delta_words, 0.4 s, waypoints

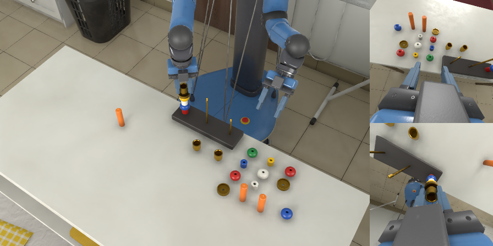R -48 1064 1002, 0 100 -1, -100 0 -8, 29. L 230 1068 899, -40 70 -58, -82 0 57, 54. Camera 1217, -3 78 62, 100 4 0

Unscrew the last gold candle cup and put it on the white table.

R right 0 ccw 36 close 5 L right 0 tipaway 0
